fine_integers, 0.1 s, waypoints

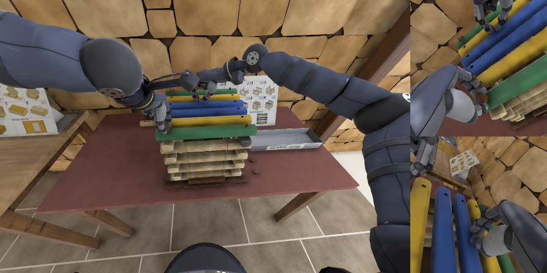R 596 11 305, 13 32 -94, 35 87 35, 4, tips 15 39 123, 24 58 125, 6 57 126, -10 40 66, -21 39 59. L 436 112 304, 0 0 -100, -100 -6 0, 15, tips 15 -32 124, 25 -61 126, 6 -62 125, -10 -40 62, -20 -39 56. Base. Head -1 45. Camera 131 -2 568, 71 -1 -71, -2 -100 0
59591,1132,30494,5696,29735,5316,377,1517,3864,12332,2351,5756,12516,634,5724,12573,-983,4023,6624,-2112,3930,5920,43603,11238,30431,-22908,21498,22,1484,1481,-3157,12413,2454,-6074,12574,566,-6207,12503,-957,-4014,6187,-2046,-3906,5585,0,0,0,-159,7865

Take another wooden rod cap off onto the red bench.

59631,1306,29861,5678,29791,5231,1300,1504,2897,12635,2348,5779,12567,633,5727,12577,-988,3949,6582,-2103,3953,5937,43603,11238,32431,-22925,21529,69,108,1675,-4690,11900,2244,-5199,12248,565,-5533,12221,-957,-4014,5887,-2046,-3906,5385,-2,0,-3,-205,7848
